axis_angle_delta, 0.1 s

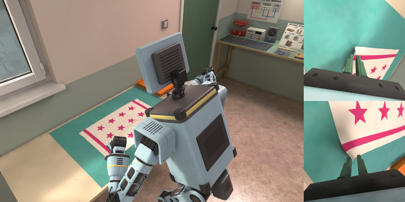R 384 -266 37, 47 0 -89, 89 0 47, 17. L 383 288 39, 47 0 -88, 88 -1 47, 10. Base. Camera -413 755 1091, 56 -59 -58, -74 -68 -2

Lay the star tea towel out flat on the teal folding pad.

right position: 0.0 -0.1 0.4; rotation: -0.07 1.00 0.00 4.0; gripper: 3.0
left position: 0.0 0.0 0.3; rotation: 0.05 1.00 0.00 4.0; gripper: 3.0
base: 0.0 0.0 0.0
